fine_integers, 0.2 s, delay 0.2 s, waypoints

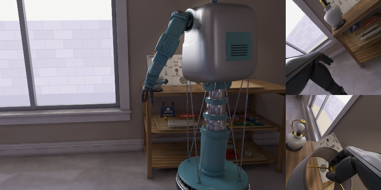R 435 -151 1101, -1 0 -100, 96 29 -1, 18, tips 15 29 124, 24 62 126, 7 62 126. L 191 375 739, 0 0 -100, -100 0 0, 96, tips 15 12 123, 21 -106 124, 4 -106 125. Base. Camera -1048 944 1097, 90 -39 -22, -40 -92 -2
43468,-15089,110059,-18665,-25233,119,1774,1506,2944,12405,2372,6193,12572,664,6243,12568,19108,37487,73938,22237,-22143,-45,9600,1516,1200,12309,2119,-10566,12424,411,-10620,12530,0,0,0

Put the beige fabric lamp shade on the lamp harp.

47261,792,117369,-13188,-28481,68,298,1534,3332,12316,2397,6041,12565,651,6130,12585,19038,37505,73884,22234,-22140,-32,9600,1513,1197,12310,2122,-10566,12424,411,-10620,12530,-6,39,5
